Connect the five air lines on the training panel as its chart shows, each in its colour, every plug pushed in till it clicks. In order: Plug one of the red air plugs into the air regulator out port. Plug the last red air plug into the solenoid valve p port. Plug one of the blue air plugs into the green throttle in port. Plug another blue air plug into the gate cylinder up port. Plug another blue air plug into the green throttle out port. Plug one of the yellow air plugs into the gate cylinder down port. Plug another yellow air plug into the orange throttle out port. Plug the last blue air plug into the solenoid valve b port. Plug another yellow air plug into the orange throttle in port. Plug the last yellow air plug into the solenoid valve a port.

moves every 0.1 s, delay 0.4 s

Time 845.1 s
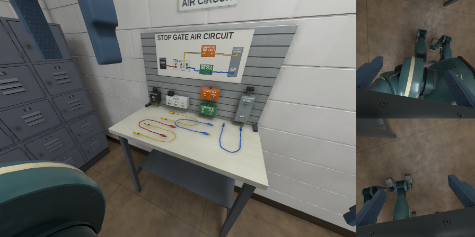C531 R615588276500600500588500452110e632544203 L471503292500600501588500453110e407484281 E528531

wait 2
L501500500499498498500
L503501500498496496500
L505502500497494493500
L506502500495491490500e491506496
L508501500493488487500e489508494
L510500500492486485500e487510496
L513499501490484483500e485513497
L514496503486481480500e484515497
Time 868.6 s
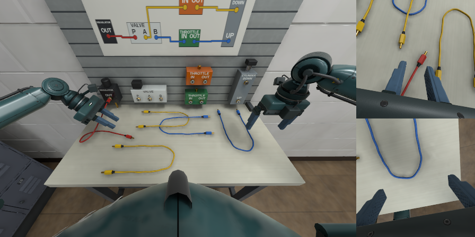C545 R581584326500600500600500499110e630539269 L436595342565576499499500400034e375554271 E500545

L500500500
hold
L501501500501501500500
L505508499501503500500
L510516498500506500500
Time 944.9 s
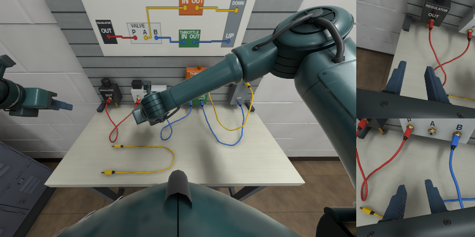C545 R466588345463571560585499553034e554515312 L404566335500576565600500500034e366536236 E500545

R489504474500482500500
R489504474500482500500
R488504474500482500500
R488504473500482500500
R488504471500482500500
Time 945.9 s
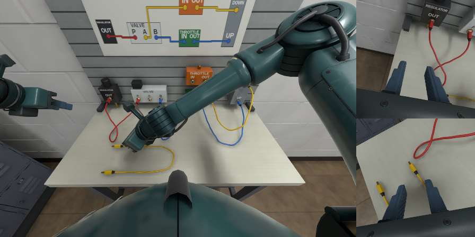C545 R454592317433571523532499595034e554514311 L404565335500576565600500500034e366536236 E500545

R487515480499491500500
R490515489499495500500
R494510496500498500500
hold
R500500500
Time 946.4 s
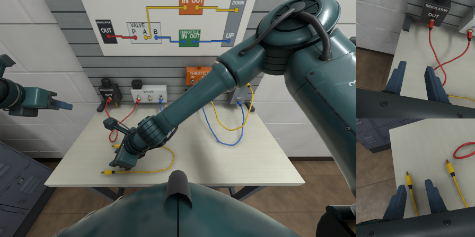C545 R445597300430571502502499600034e544513310 L404565335500576565600500500034e366536236 E500545

hold
R499501500
R494508499
R489516498
R487521499
R487521499
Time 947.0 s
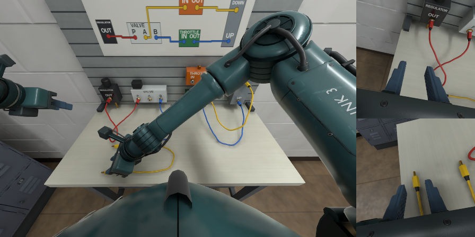C545 R442601297430571499498500600034e541517310 L404565335500576565600500500034e366536236 E500545

R489518499
R492514499e496520502
Re500513502
R499502501
hold
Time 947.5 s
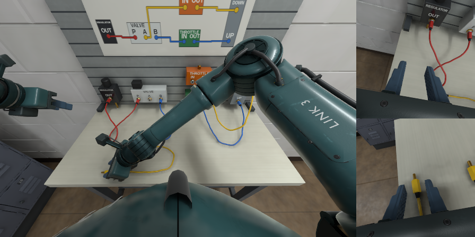C545 R437609296430571499498500600034e536525311 L404565335500576565600500500034e366536236 E500545

R500501500500500500466
hold
hold
hold
hold
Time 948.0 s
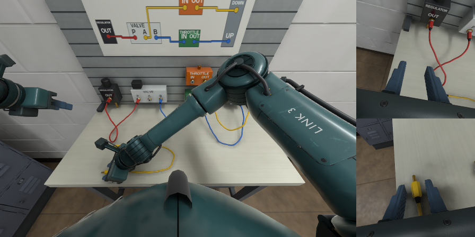C545 R435612296429571499498500600034e534530312 L404565335500576565600500500034e366536236 E500545

hold
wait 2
R500489502500501500500
R502477503500502500500e508484500
R509466507500506500500
R518464514500510500500
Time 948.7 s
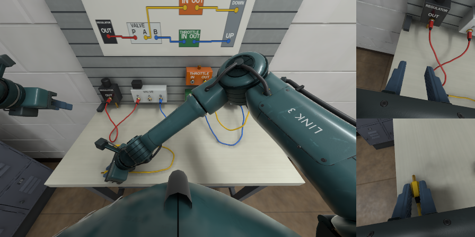C545 R435612296429571498498500600015e535531312 L404565335500576565600500500034e366536236 E500545

R528468521500514500500
R534476525500517500500
R534483526500518501500
R533486526500518501500
R531488524500518500500
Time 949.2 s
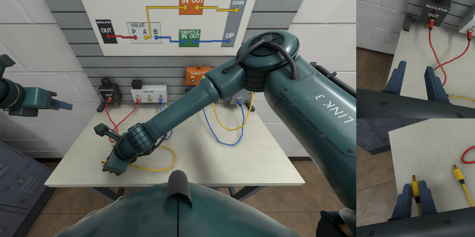C545 R441598301430571507509500600015e542522312 L404565335500576565600500500034e366536236 E500545

R530488523500518499500
R529489523500518499500
R528489522500518500500
R527489522501517500500
R527489522501518500500
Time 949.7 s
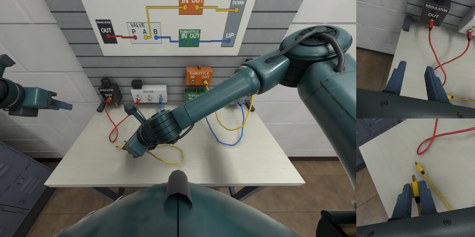C545 R459589314435570529541500591015e561521313 L404565335500576565600500500034e366536236 E500545

R527490521500518500500e513491495
R528490521500518500500
R528490522500518499500
R528489522500518499500
R528489522500518500500
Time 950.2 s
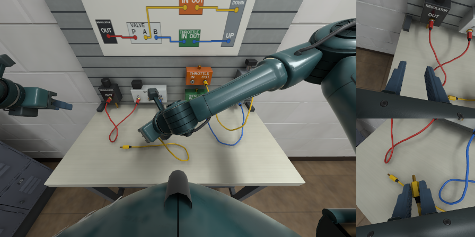C545 R474583326448570549569500573015e571518312 L404565335500576565600500500034e366536236 E500545

R529488522500518500500
R530488523500518500500
R531488524501518500500
R533487526501518500500
R535487528500518499500
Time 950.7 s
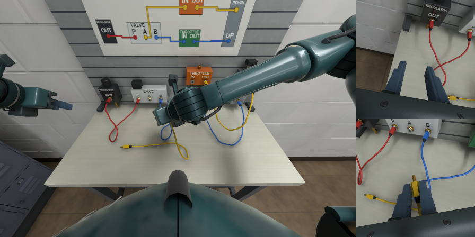C545 R489577338467571563589500546015e578514309 L404565335500576565600500500034e366536236 E500545

R533489533500517499500
R530492537500515500500
R522497538500512500500e500500500
R514501535500508500500
R506503528
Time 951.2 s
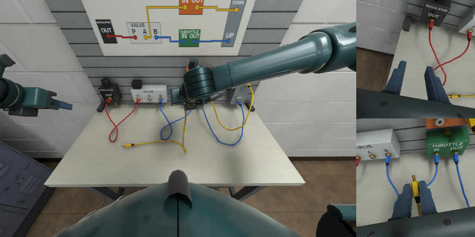C545 R507571352490571570599500514015e584511306 L404565335500576565600500500034e366536236 E500545

R501504521
R500503512501500500500
hold
hold
hold
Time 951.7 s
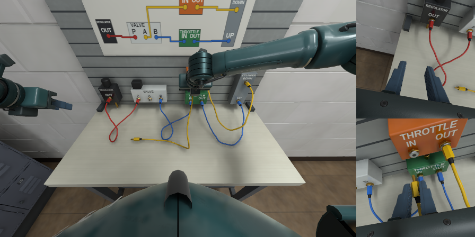C545 R516570370501571570600500499015e584512306 L404565335500576565600500500034e366536236 E500545

hold
R503496504499500500500
R505493507
R506493509498500500500
R505495509
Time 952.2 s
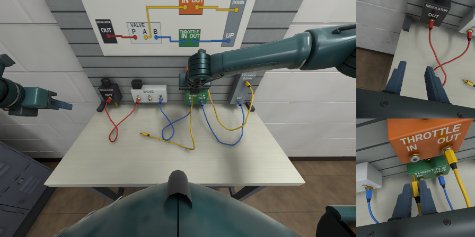C545 R515571372501570571600500499015e584513307 L404565335500576565600500500034e366536236 E500545

R503497508
R500499507
R499500507
R500500507
R500500508
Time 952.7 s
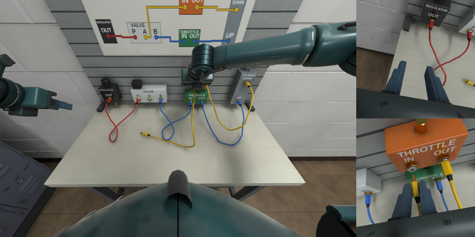C545 R518568376501572569600500499015e585513306 L404565335500576565600500500034e366536236 E500545

R500500509
R501500511
R501500512
R501500513
R501500515
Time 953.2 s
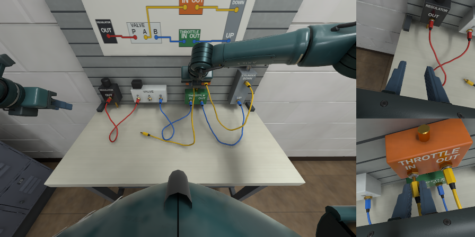C545 R518568379501572569600500499015e583514307 L404565335500576565600500500034e366536236 E500545

R501500512
hold
hold
R501499505501500500500
R500499500500500500519
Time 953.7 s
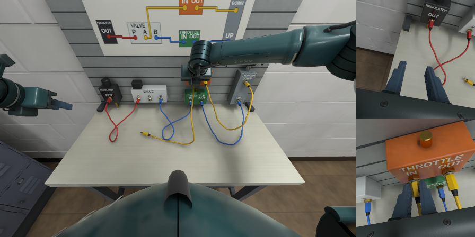C545 R517568382501573568600500499015e582515309 L404565336500576565600500500034e366537236 E500545

R500500499
hold
hold
R500498499
R499492491
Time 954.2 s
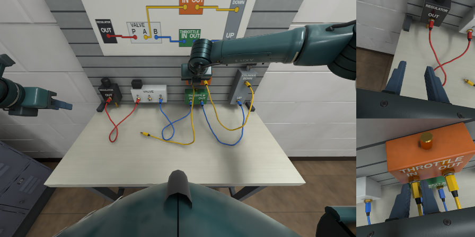C545 R518568381501574567600500499024e582514307 L404565335500576565600500500034e366536235 E500545

R497485481500499500500
R489487470500493500500
R481494464500487500500
R475505467500483500500
R473514474500482500500
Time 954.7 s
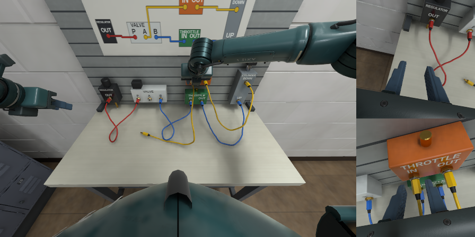C545 R517566379501574568600500499034e583513307 L404565335500576565600500500034e366536236 E500545

R474519480500482500500
R475519483500481500500e500507503
R476519484500481500500
R477518484500481501500
R478518484501481501500
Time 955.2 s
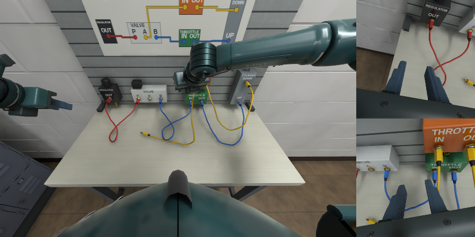C545 R506567363483573566597500525034e586512305 L404565335500576565600500500034e366536236 E500545

R478518484501481501500
R478517484500482501500
R478517485500482500500
R477518484500481500500
R476519483500481501500
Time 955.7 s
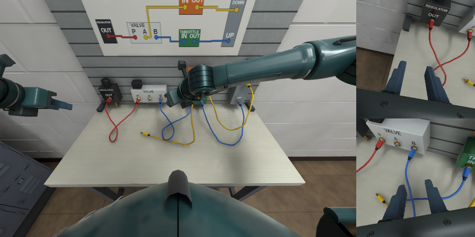C545 R493577354461572557582499557034e586517307 L404565335500576565600500500034e366536236 E500545

R475520482500482501500
R474521483500482501500
R474523484500484501500e481507507
R476524486500487501500e479509507
R481523491500491500500e483512506
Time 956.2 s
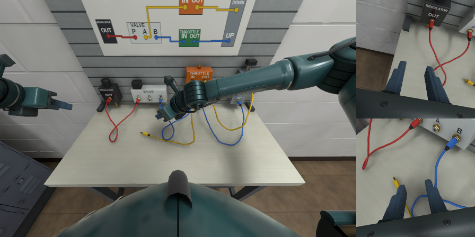C545 R481587346443572541558500582034e583523310 L404565335500576565600500500034e366536236 E500545

R487520497500495500500
R493512500
hold
hold
hold
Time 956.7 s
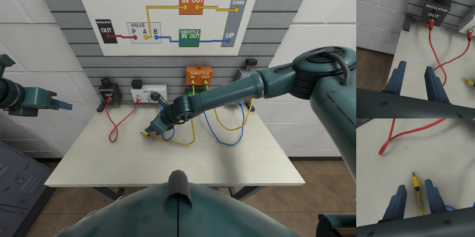C545 R469599339435571526537500593034e574528314 L404565335500576565600500500034e366536236 E500545

R496507501500498500500
R491515503500497500500
R488521504500497500500
R489521504500498500500
R491517503
R494512502
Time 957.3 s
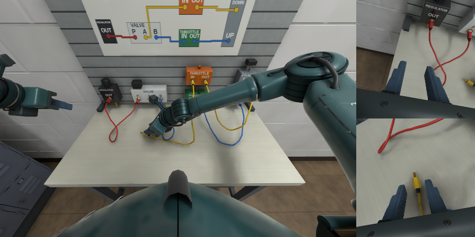C545 R467601339434571525536500593034e571531314 L404565335500576565600500500034e366536236 E500545

R497507501
hold
hold
R500500500500500500466
hold
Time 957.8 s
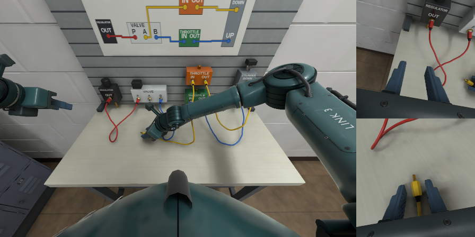C545 R461611341433571523532500595034e564537316 L404565335500576565600500500034e366536236 E500545

hold
hold
hold
hold
hold
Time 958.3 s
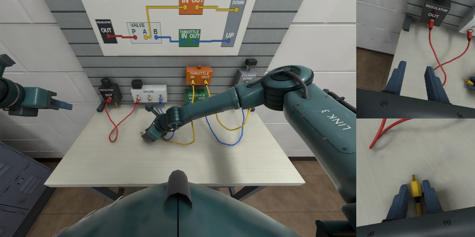C545 R461612341433571523532500595021e564538316 L404565335500576565600500500034e366536236 E500545

hold
R500489500
R500479501500502500500
R500477503500508499500
R499481504500513499500
R499485506500517499500
R499487508500518499500
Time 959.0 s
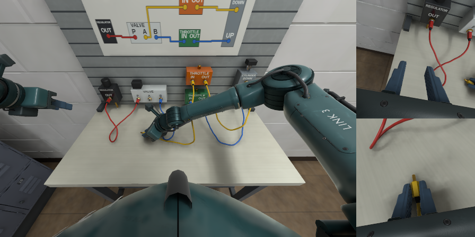C545 R461610341433571523532500595015e564537316 L404565335500576565600500500034e366536236 E500545

R499488509500518500500
R499490510500517500500
R499493510500517499500
R499494511500518499500
R499495511500518499500
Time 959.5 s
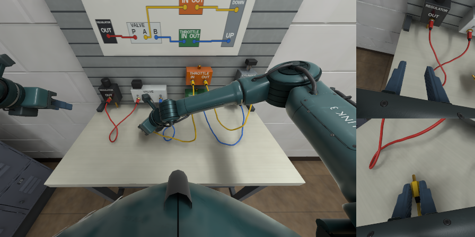C545 R461601344442572538554500584015e564535316 L404565335500576565600500500034e366536236 E500545

R500496511499518499500
R500497512499518500500
R499498511500517500500
R499498511500517499500
R499497512499518499500
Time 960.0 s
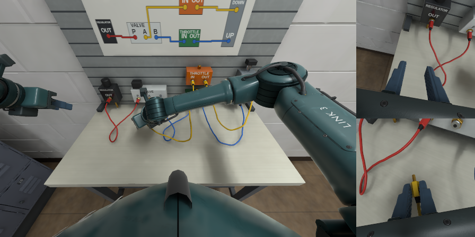C545 R461597349458573554578500562015e557536316 L404565335500576565600500500034e366536236 E500545

R499498513499518500500
R499499514500517500500
R500499515500517500500
R500498516500516500500
R499499518500514500500
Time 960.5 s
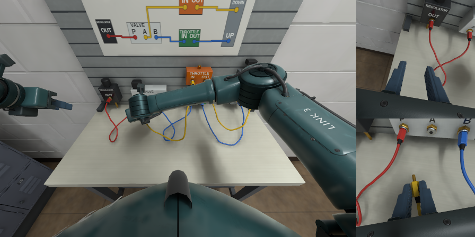C545 R461595355478574563594500533015e546536315 L404565335500576565600500500034e366536236 E500545

R499501520499510500500
R500503520500505500500
R500503518
R500502511
R500500504500500500500
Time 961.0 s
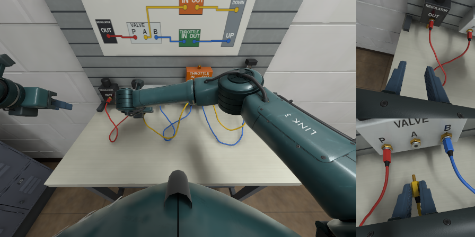C545 R460595363498575566600500504015e534538312 L404565335500576565600500500034e366536236 E500545

hold
hold
R503498504
R506497508
R507496510
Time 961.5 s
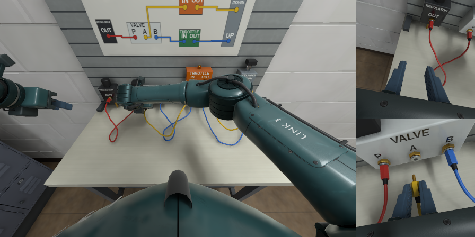C545 R460596371501575566600500499015e530540311 L404565335500576565600500500034e366536236 E500545

R505497509501500501500
R503498508
R501499508
R500500507
R499500507
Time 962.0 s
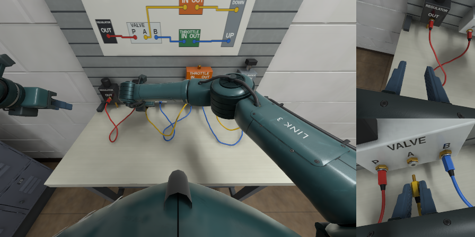C545 R462595373501576566600500499015e531540311 L404565335500576565600500500034e366536236 E500545

R500499508
R500499509
R501500511
R501500512
R501500514
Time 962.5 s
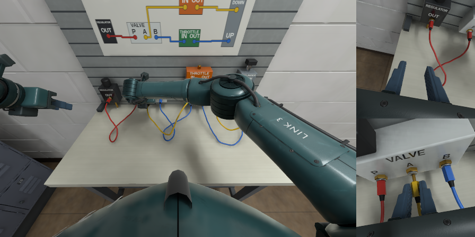C545 R463595377500575566600500499015e531540311 L404565335500576565600500500034e366536236 E500545

R501500516
hold
R501500512
hold
hold
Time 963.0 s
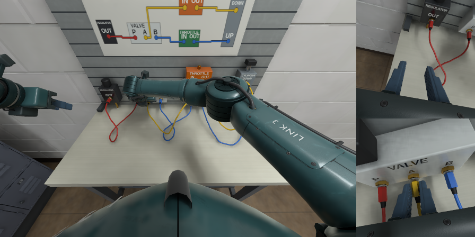C545 R463595381500576565600500499015e528542310 L404565335500576565600500500034e366537236 E500545

R500500506502500500500
R500500501500500500519
R500500500
R500500500
hold
hold
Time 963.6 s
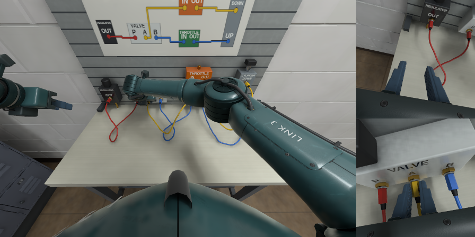C545 R463595381501577564600500499015e527542310 L404565335500576565600500500034e366537236 E500545

hold
hold
hold
R500499498
R500492491
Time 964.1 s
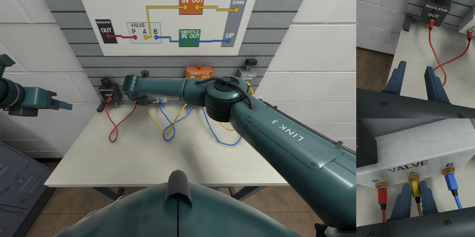C545 R463595381501577564600500499021e528541310 L404565335500576565600500500034e366536236 E500545

R500483482
R500475472
R500470465500500500540
R500468461499500500540
R500468460499501500540
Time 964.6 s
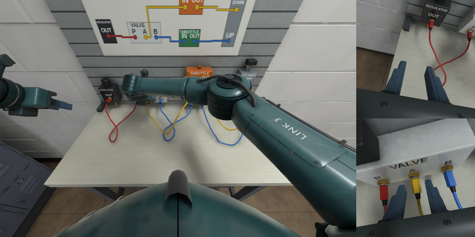C545 R463592378501577564600500499034e529540310 L404565335500576565600500500034e366536236 E500545

R500470462500501500540
R500474466500500500540
R500479472499500500540
R500483479499501499540
R500491489
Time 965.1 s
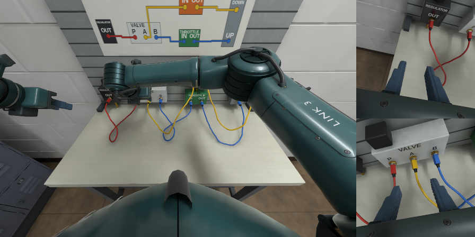C545 R463576359500576565600500499057e536528312 L404565335500576565600500500034e366536236 E500545

R500497495500500500500
R500500499
R500500501
hold
hold
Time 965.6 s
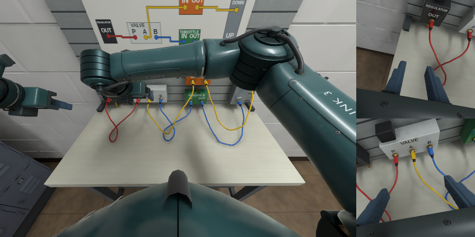C545 R463567348501577564600500499102e538521311 L404565335500576565600500500034e366536236 E500545

hold
hold
hold
hold
hold
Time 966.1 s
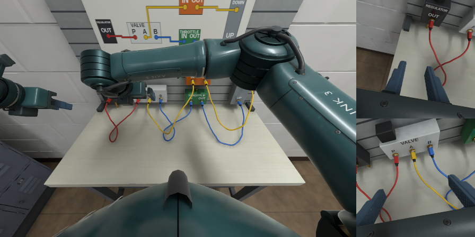C545 R463567348501576565600500499110e538521311 L404565335500576565600500500034e366536236 E500545

hold
hold
hold
hold
hold
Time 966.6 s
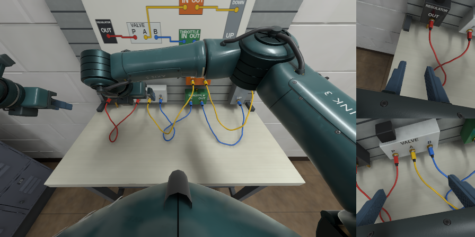C545 R463567348501576564600500499110e538521311 L404565335500576565600500500034e366536236 E500545

done
